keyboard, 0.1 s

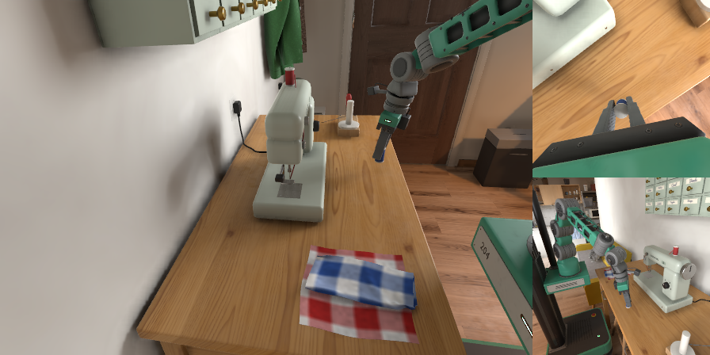R 318 450 838, -15 98 10, 55 0 84, 24. Camera 511, -3 52 85, 100 6 0

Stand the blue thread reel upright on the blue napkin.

> a8 r5 s20 x7
